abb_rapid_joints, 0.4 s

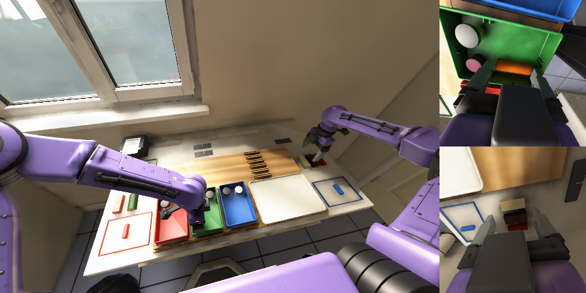R joints 136 66 22 78 -43 -83 -69, 497 -547 95, 1 0 -100, 100 0 1, 81. L joints 125 11 51 125 -58 -56 20, 322 23 58, 0 0 -100, -100 0 0, 86. Torso joints 720. Base. Camera 128 -17 636, 67 -14 -73, -21 -98 0
T_ROB_R: MoveAbsJ [135.7,66.0,21.5,78.3,-43.2,-82.5,-68.8], vmax, fine, tool0;
T_ROB_R: g_MoveTo 81.3;
T_ROB_L: MoveAbsJ [124.6,10.9,51.4,124.7,-58.3,-55.9,20.1], vmax, fine, tool0;
T_ROB_L: g_MoveTo 86.2;
Set_torso [719.9];
Set_base [0.0,0.0,0.0];

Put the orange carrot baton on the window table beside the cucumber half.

T_ROB_R: MoveAbsJ [134.9,66.7,23.3,78.0,-43.6,-83.9,-68.0], vmax, fine, tool0;
T_ROB_L: MoveAbsJ [123.8,10.5,51.0,124.5,-59.5,-55.4,20.6], vmax, fine, tool0;
